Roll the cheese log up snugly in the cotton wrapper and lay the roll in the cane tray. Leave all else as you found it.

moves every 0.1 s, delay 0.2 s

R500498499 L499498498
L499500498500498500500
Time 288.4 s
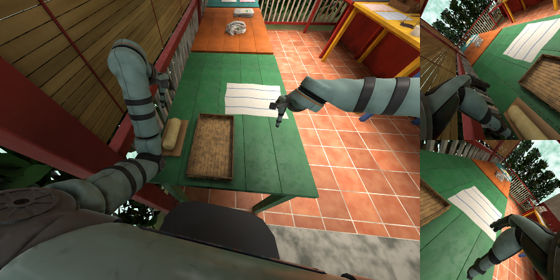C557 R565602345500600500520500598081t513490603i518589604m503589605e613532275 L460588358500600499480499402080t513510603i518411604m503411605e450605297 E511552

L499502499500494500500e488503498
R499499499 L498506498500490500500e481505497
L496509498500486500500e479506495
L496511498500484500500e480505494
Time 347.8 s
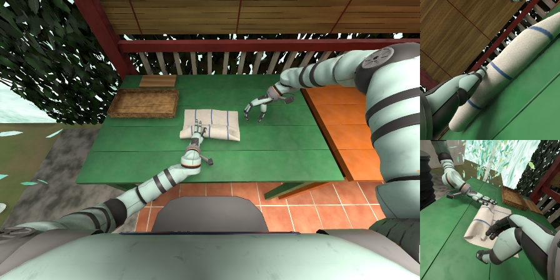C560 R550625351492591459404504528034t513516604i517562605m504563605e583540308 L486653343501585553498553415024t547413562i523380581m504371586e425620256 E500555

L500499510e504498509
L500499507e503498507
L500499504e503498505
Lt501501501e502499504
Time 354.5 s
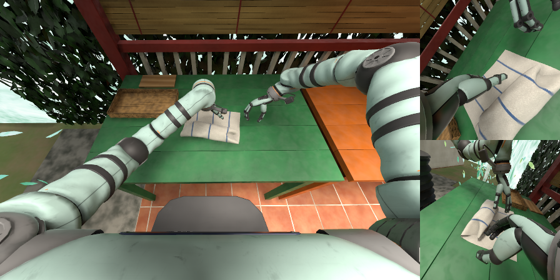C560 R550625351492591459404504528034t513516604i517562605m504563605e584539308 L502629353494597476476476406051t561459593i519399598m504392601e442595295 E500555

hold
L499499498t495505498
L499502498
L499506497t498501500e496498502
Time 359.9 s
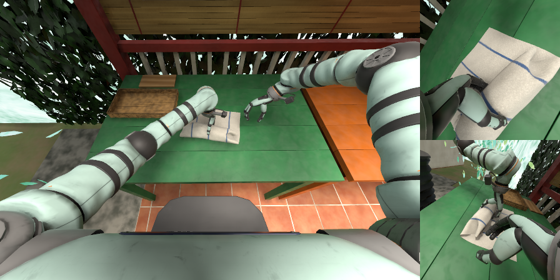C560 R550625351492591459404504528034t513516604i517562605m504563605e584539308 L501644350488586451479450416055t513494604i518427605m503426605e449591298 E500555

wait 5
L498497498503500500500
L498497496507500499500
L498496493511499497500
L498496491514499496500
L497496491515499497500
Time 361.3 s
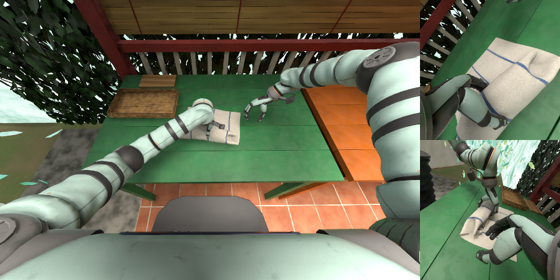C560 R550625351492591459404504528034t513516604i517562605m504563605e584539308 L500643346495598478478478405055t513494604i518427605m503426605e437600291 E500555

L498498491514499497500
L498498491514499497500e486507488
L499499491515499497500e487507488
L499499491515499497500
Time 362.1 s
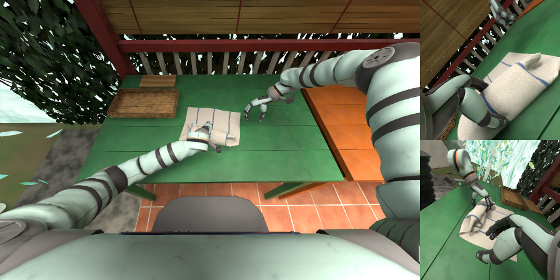C560 R550625351492591459404504528034t513516604i517562605m504563605e584540308 L499643341505597524481524405055t513494604i518427605m504426605e425609278 E500555

L498502491515499498500
L498503491515499497500
L498503492514499497500e496504490
L499503494512500498500i499511499
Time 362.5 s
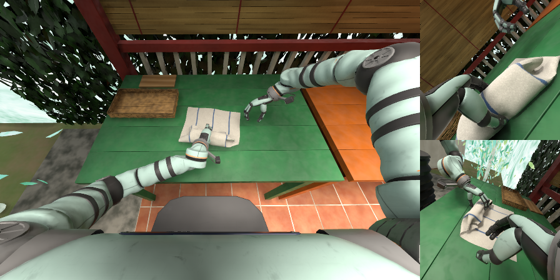C560 R550625351492591459404504528034t513516604i517562605m504563605e584540308 L499643338508589545484546413055t513494604i518427605m504426605e422613271 E500555

L499503495509500499500
hold
Lt501485499i500512500
Lm500507500
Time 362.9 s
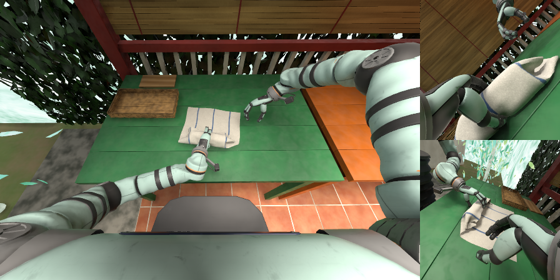C560 R550625351492591459404504528034t513516604i517562605m504563605e584540308 L499644337511580559486560421055t513493604i517426605m503425605e420615267 E500555

hold
hold
L500500501497499501500
L500499502493499501500
L500498502489500502500
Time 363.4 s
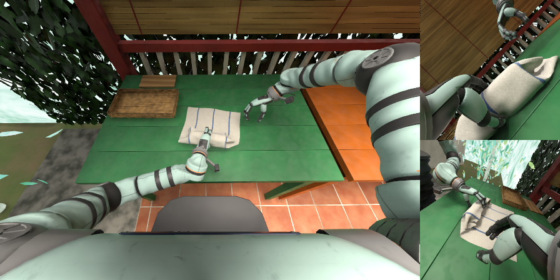C560 R550625351492591459404504528034t513516604i517562605m504563605e584540308 L499644337511580559486560421055t513493604i517425605m503425605e420615267 E500555

L500497503486500503500
L500497503484500503500
L500497503484500502500e506495513
L500497502485500502500e506494514
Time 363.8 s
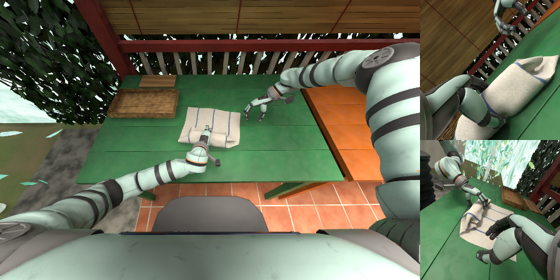C560 R550625351492591459404504528034t513516604i517562605m504563605e584540308 L499644338507590544484545412055t513493604i518426605m503425605e422614269 E500555

L500497502485500503500
L500497503485500503500
L500497503485500503500
L500497503485500503500
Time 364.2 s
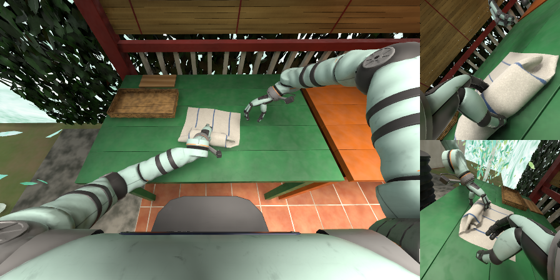C560 R550625351492591459404504528034t513516604i517562605m504563605e584539308 L499643338504597522483522404055t513494604i517426605m503426605e425612274 E500555

L500498503485500502500
L500498503485500502500
L500499503485500503500
L500499502488500502500
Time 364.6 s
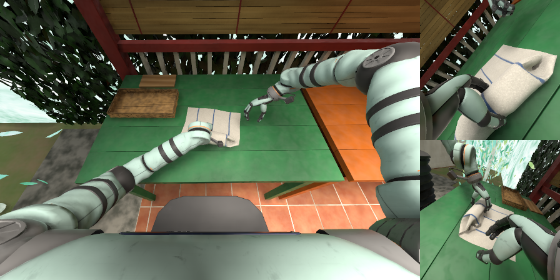C560 R550625351492591459404504528034t513516604i517562605m504563605e584539308 L499643339500600499482499402054t513494604i517427605m503426605e430610278 E500555

L500499501492500501500
L500499500496500501500
hold
L499498499
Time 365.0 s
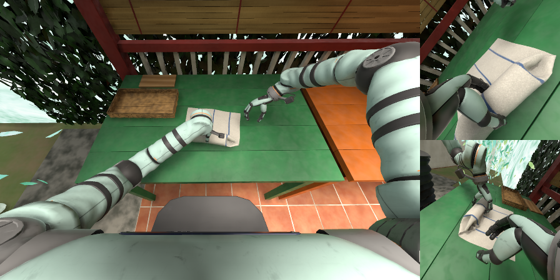C560 R550625351492591459404504528034t513516604i517562605m504563605e584539308 L499644340497598483482483403054t513494604i517427605m503426605e435608282 E500555

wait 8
Lt500489500i500508500m500503499
Lt500501501i500498501m500496500
Lt500511500i500490500m500489500
Lt500513499i500491500m500488500
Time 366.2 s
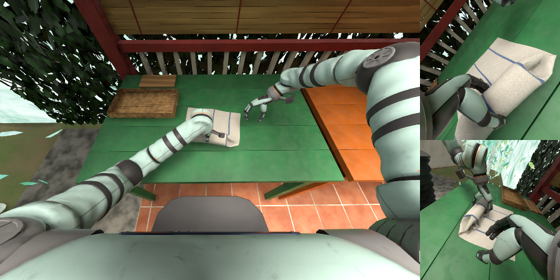C560 R550625351492591459404504528034t513516604i517562605m504563605e584539308 L499644340497598483483482403054t513494604i518427605m503426605e436608282 E500555

Lt500512499i500490499
Lt500506499i500495499
Lm500499500
hold
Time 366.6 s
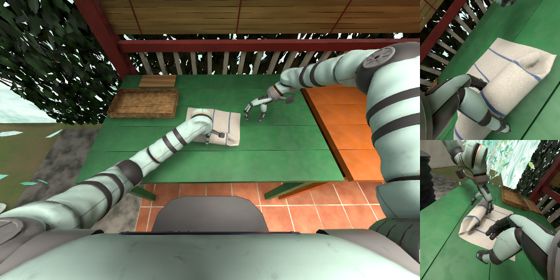C560 R550625351492591459404504528034t513516604i517562605m504563605e584539308 L499644340497598483483482403078t513506604i518415605m503415605e436608282 E500555

L499498498502500499500
L499498498505500499500
L499498497509500499500e490502497
L499497496513500498500
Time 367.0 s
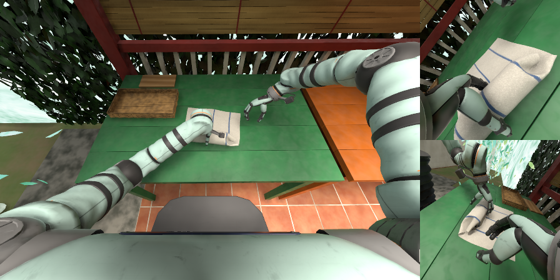C560 R550625351492591459404504528034t513516604i517562605m504563605e583539308 L499644340497599484482484403080t513508604i518414605m503413605e435608282 E500555

L499498496516500497500
L499498496517500497500
L499499495517500497500
L499500495517500497500
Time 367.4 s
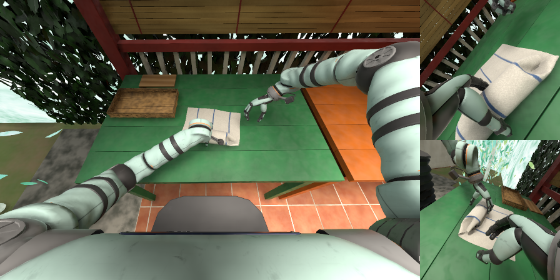C560 R550625351492591459404504528034t513516604i517562605m504563605e584539308 L499643339500600502482502402080t513508604i518414605m503414605e430610279 E500555

L499501497514500497500
L499501498511500498500
L499500498507500499500
hold
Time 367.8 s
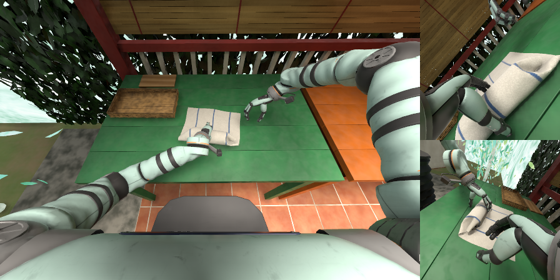C560 R550625351492591459404504528034t513516604i517562605m504563605e584539308 L499643339504596526483526405080t513508604i518414605m503414605e425612273 E500555

hold
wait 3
L500499500
hold
hold
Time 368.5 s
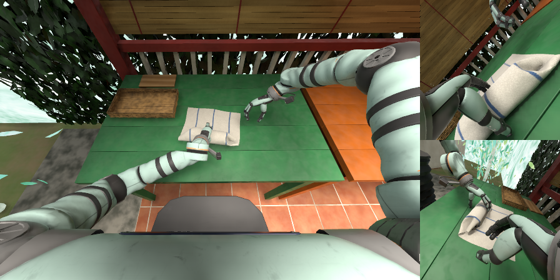C560 R550625351492591459404504528034t513516604i517562605m504563605e584539308 L499644339505595532483532407080t513508604i518414605m503414605e424613272 E500555

L500499501497500500500t500498501i500502501m500501500
L500499502494500501500t500493501i500507501m500505500
L500498503492500501500i500506500e505494510
L501498503490500501500m500505500e506493512
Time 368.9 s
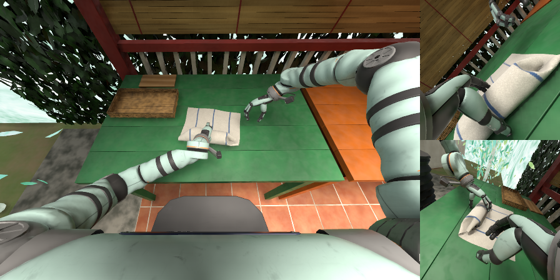C560 R550625351492591459404504528034t513516604i517562605m504563605e584539308 L499644340505596529483529406080t512507604i518414605m503414605e425613273 E500555

L500498503491500502500t500497500i500497500m500505500
L499498502493500501500t500497500m500505500
L500498501496500500500i500498500m500505500
Lt500497500i500499500m500505500
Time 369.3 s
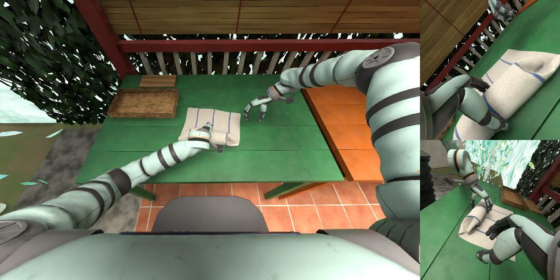C560 R550625351492591459404504528034t513516604i517562605m504563605e583540308 L499644341503599516483516403069t513500605i518417606m503421605e427611276 E500555

Lm500505500
L499498498t500497500m500505500
Lm500505500
Lt500498500i500499500m500505500
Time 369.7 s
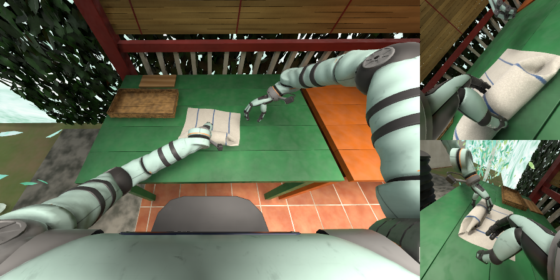C560 R550625351492591459404504528034t513516604i517562605m504563605e584539308 L499644341503599514483514402065t513497605i518415606m503424605e428610277 E500555

Lt500497500m500505500
Lt500502500
Li500499500m500500499
Lt500496500i500503501m500502500
Lt500489500i500506502m500503500
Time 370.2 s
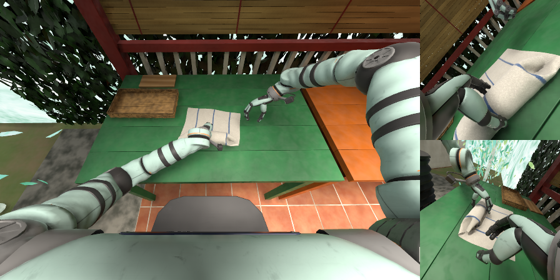C560 R550625351492591459404504528034t513516604i517562605m504563605e584539308 L499644341503599514483514402064t513497605i518414605m503426606e428610277 E500555

Lt500486500i500508502m500505500
hold
Lt500487500
Li500502500
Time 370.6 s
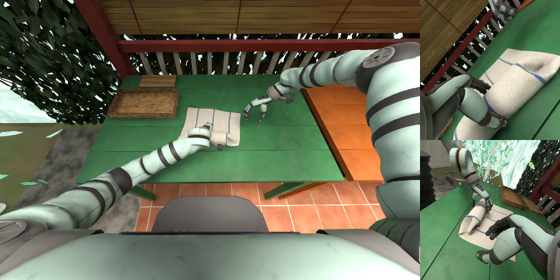C560 R550625351492591459404504528034t513516604i517562605m504563605e584539308 L499644341503599514483514402060t513495605i518419607m503425606e428611277 E500555

L499499500498500501500
L500498500495500501500t500489499
L500497501492500501500
L500496502489500502500
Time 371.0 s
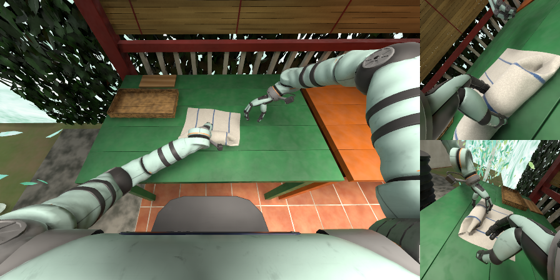C560 R550625351492591459404504528034t513516604i517562605m504563605e584540308 L499644341502599512483513402057t514494605i518423607m503424606e428610277 E500555

L500496502487500502500t500489499i500502500m501509499
L500497503486500502500m501510499
L501497503486500502500t499488499
L500498502486500503500i500503500e511488516
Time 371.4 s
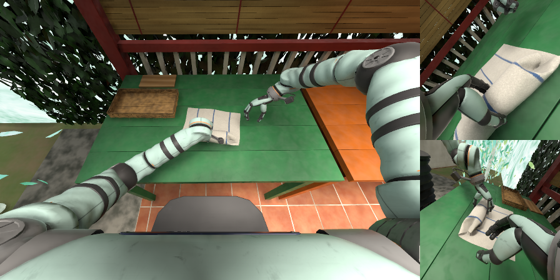C560 R550625351492591459404504528034t513516604i517562605m504563605e584540308 L499643342499600497483497402057t514493605i518422607m503423606e432609281 E500555

L500498501487500503500e507483520
L500499502487500502500e506481521
L500500503486500502500e507479521
L499500502486500502500e510481519
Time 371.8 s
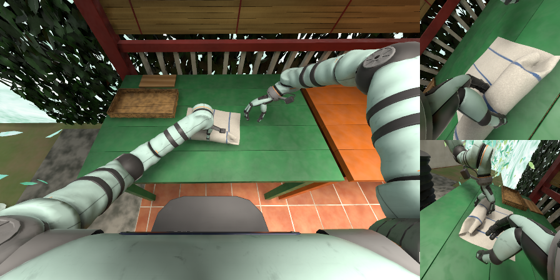C560 R550625351492591459404504528034t513516604i517562605m504563605e584539308 L500643342495597476483476405057t514493605i518422607m503423606e437604287 E500555

L499500502486500502500
L499501502486500502500
L500501501488500502500m500510499
L499501500491500502500t500487499
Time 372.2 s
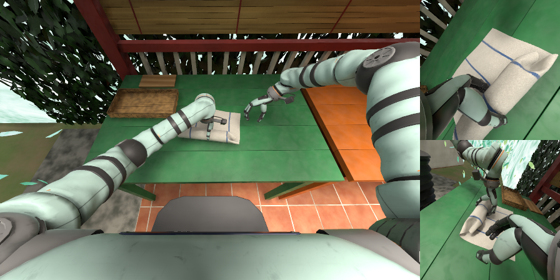C560 R550625351492591459404504528034t513516604i517562605m504563605e584539308 L500643343492589456484455412058t514493605i518423607m504423605e441596295 E500555

L499501499494500501500
hold
hold
L498500499504500499500
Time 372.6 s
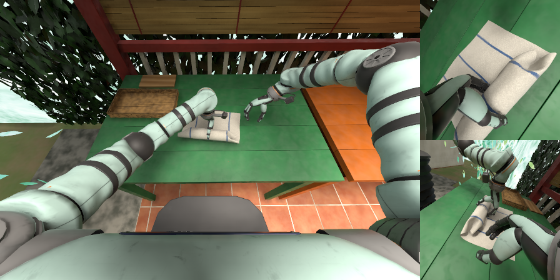C560 R550625351492591459404504528034t513516604i517562605m504563605e583539308 L500644344490582444486443419058t514494605i518423607m503424605e447592298 E500555

L497498499508500499500t499493500i500500501m500505500
L497497498512499498500t499504501i500494499m500496500
L498497498515499497500t499512500i500491498m500490500
L498497497516499498500t499513499m500489500
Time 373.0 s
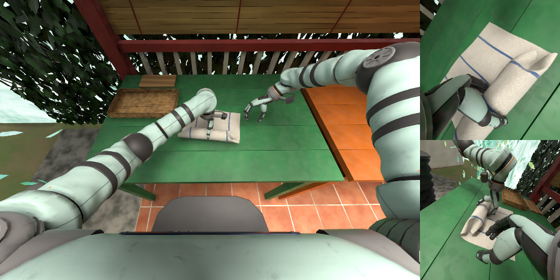C560 R550625351492591459404504528034t513516604i517562605m504563605e583539308 L499643344490585448485448416058t514494605i518423607m503424605e445593297 E500555

L498498495516499498500t500510498m500493500
L498498495516499497500t500504499
L498498496516499497500t500501500
L499499496516499498500
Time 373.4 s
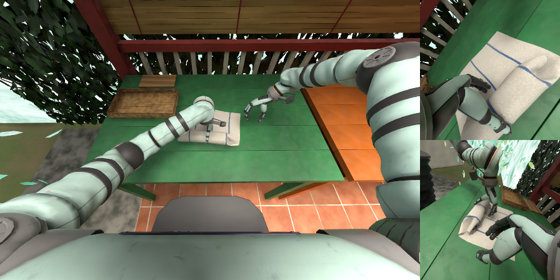C560 R550625351492591459404504528034t513516604i517562605m504563605e584539308 L499643344495595470485469406080t513507604i518414605m503414605e437599292 E500555

L499499496516499498500
L499499496516499498500t500499500
L498500496516499498500
L499500496516499498500e490506491
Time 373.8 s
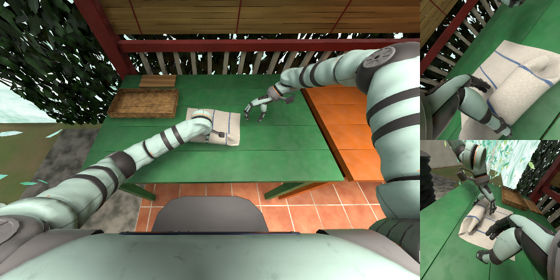C560 R550625351492591459404504528034t513516604i517562605m504563605e584539308 L499643343499600494486494401080t512508604i518414605m503414605e430603287 E500555

L499500497516498498500e491505491
L499500497516498498500
L500500496515499498500t500498501
L499500497510500499500t500497501
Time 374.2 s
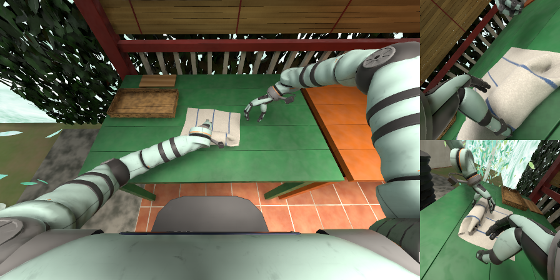C560 R550625351492591459404504528034t513516604i517562605m504563605e584539308 L499643343502598518488518402080t512509604i518414605m503414605e426607282 E500555

Lt500498501
hold
hold
hold
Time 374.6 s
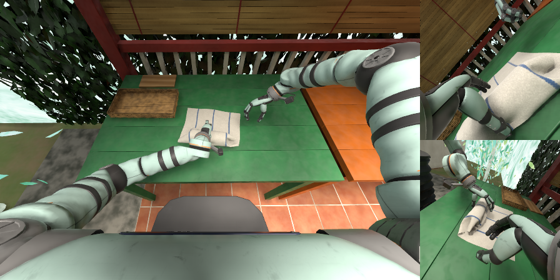C560 R550625351492591459404504528034t513516604i517562605m504563605e584540308 L499643343504595532489532406080t513508604i518414605m503414605e424609279 E500555

hold
hold
L500500499504500499500t500497501i500504500m500503500
L500501499508500499500t500495501i500506501m500505500
L499500498510500499500i500506500
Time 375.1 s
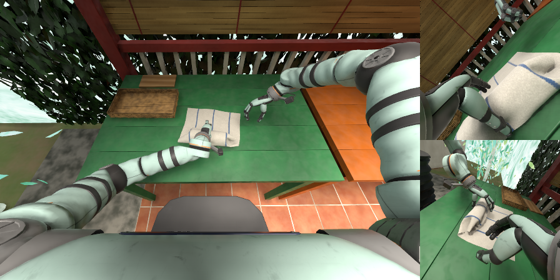C560 R550625351492591459404504528034t513516604i517562605m504563605e584540308 L499644343504594533489533406080t513508604i518414605m503414605e424609279 E500555

L499500497511500499500t500496500i500505500m500505500
L499500497511500499500t500496500m500505500
L499500498509500499500t500496500i500504500m500505500
L500501499507500499500t500495500i500505500m500505500
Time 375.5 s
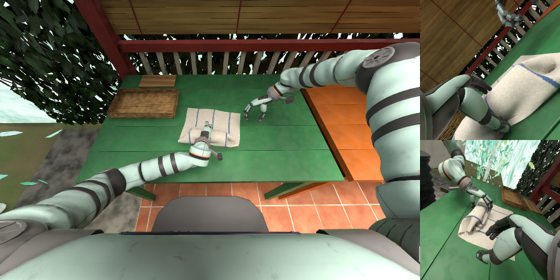C560 R550625351492591459404504528034t513516604i517562605m504563605e584540308 L499644343505588547490547412070t513504605i518422605m503420605e424610276 E500555

L500501500506500499500i500505500m500505500
Lt500495500i500505500m500505500e500499502
Lt500495500i500505500m500505500
Lt500495500i500505500m500505500
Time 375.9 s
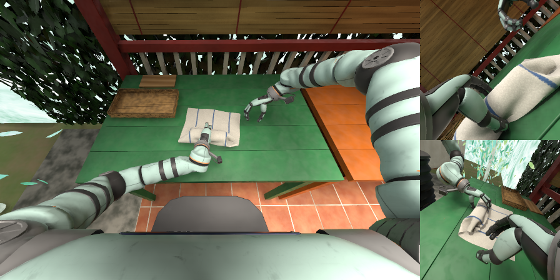C559 R550625351492591459404504528034t513516604i517562605m504563605e584540309 L499644343507584555490555417061t512500604i518427605m503426605e423611275 E500555

L499500500t500494500i500505500m500505500
Lm500505500
Lt500498500m500505500
Lm500506500
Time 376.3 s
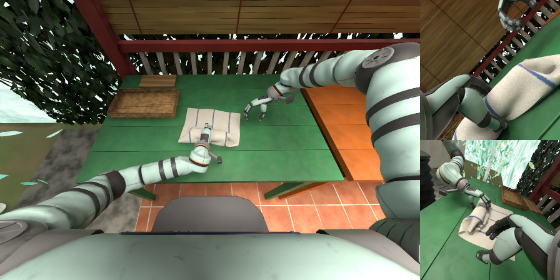C560 R550625351492591459404504528034t513516604i517562605m504563605e583540308 L499644342507583555490555417056t512499604i518430605m503430606e423611275 E500555

L499499499
L499497497m500501500
L499496494t500496501i500501500m500502499
L498496490500501500500t500490501i500504500m500503499
L497497487t501485500i500507499m500505498
L498498486500501500500t501482500i500509499m500506499
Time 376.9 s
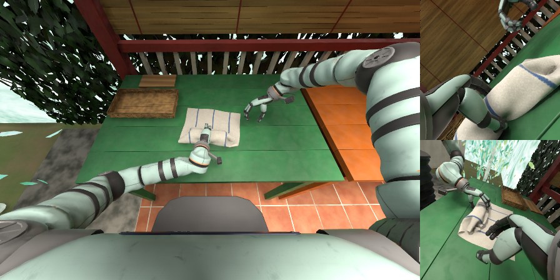C560 R550625351492591459404504528034t513516604i517562605m504563605e584539308 L499643341506583555490555417056t513499604i518431606m503431606e422611274 E500555

L498499487500502500500
L498500488
L499501491500501500500t500486499
L499501495e498498502
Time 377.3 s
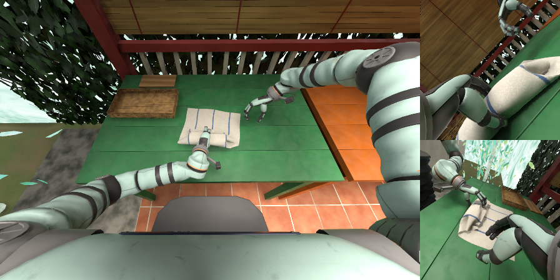C560 R550625351492591459404504528034t513516604i517562605m504563605e584539308 L498643336508583555489556418052t513495605i518431605m503431605e420612271 E500555

L499501498496500501500
L499501501491500501500t500488499
L500501503487500502500t500495500i500506500m500506499
L500502504484500502500i500507500
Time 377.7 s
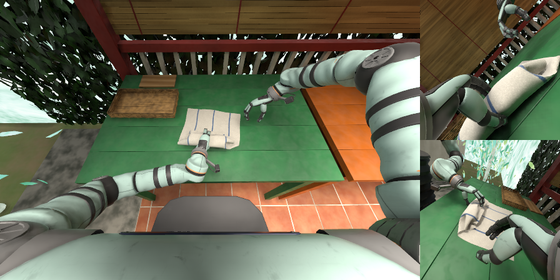C560 R550625351492591459404504528034t513516604i517562605m504563605e584540308 L497643334508584554488555417051t513493605i518430605m503430606e419612271 E500555

L500502504482500502500
L501502504481500503500t500493500e508494514
L501502504480500503500t500491500i500509500
L500501505480500503500t500489500i500510500m501508500
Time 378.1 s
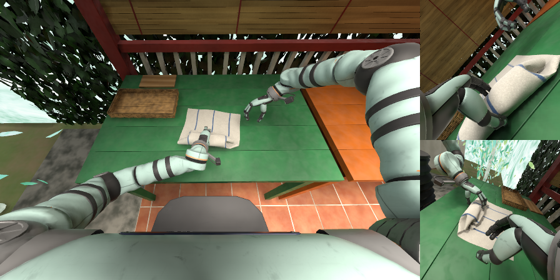C560 R550625351492591459404504528034t513516604i517562605m504563605e583540308 L498643336506593535487536408054t513495605i518428605m503429605e421611274 E500555

L500500505481500503500t500487499
L500501504481500502500t500486499i499511499m500509499
L501501504481500502500t500484500i499512499m500509499
L500501506481500503500t500483500e515488518
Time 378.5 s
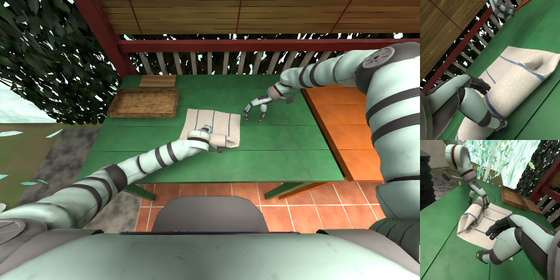C560 R550625351492591459404504528034t513516604i517562605m504563605e583540308 L498643337501600508486508401056t513497605i518428606m503429606e425608280 E500555

L500501506481500503500i500512499
L500501506481500503500
L501501505482500502500
L500502505483500502500m500508499
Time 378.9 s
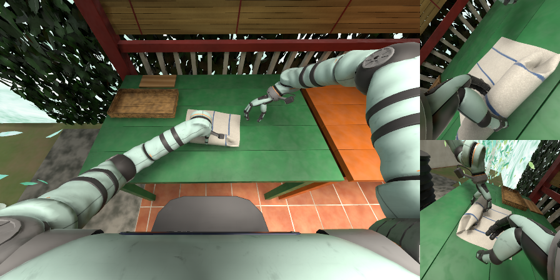C560 R550625351492591459404504528034t513516604i517562605m504563605e583540308 L498643339497598481486480403055t513498604i518430605m503430605e432604287 E500555

L500504504484500502500
L500505503486500502500
L500505501490500501500
L500504499494500501500
